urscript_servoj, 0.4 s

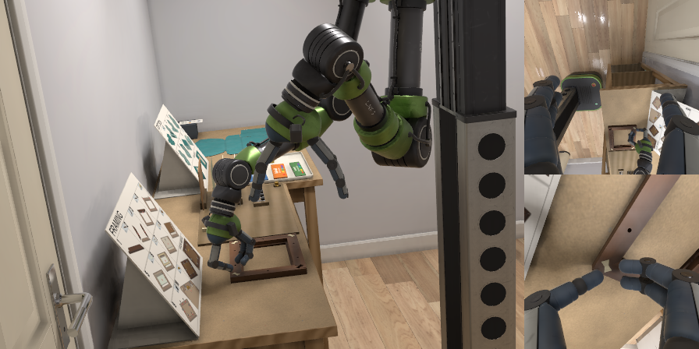R joints -32 16 61 6 -48 171, 491 46 833, -17 -9 -98, -77 -61 19, 18, tips 0 -18 130, 12 17 130, -12 17 130. L joints 54 6 129 37 -108 138, 358 496 1157, 2 2 -100, 99 -14 2, 126, tips 0 75 145, 12 -74 147, -12 -74 147. Torso joints 792. Base. Camera 446 1558 1502, -3 -96 -28, -99 6 -11
servoj([-0.5544, 0.2738, 1.0605, 0.1118, -0.8331, 2.9868]) # right
rq_move(218) # right
set_thumb([0.000, -0.018, 0.130]) # right
set_index([0.012, 0.017, 0.130]) # right
set_middle([-0.012, 0.017, 0.130]) # right
servoj([0.9471, 0.1027, 2.2543, 0.6475, -1.8825, 2.4023]) # left
rq_move(0) # left
set_thumb([0.000, 0.075, 0.145]) # left
set_index([0.012, -0.074, 0.147]) # left
set_middle([-0.012, -0.074, 0.147]) # left
set_torso([0.792])
set_base([0.000, 0.000, 0.0000])

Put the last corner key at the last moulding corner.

servoj([-0.5103, 0.2457, 1.1202, 0.1669, -0.8711, 2.8678]) # right
set_thumb([0.000, -0.019, 0.130]) # right
set_middle([-0.012, 0.018, 0.130]) # right
servoj([0.9467, 0.1019, 2.2554, 0.6473, -1.8823, 2.4025]) # left
set_base([0.000, 0.000, 0.0001])
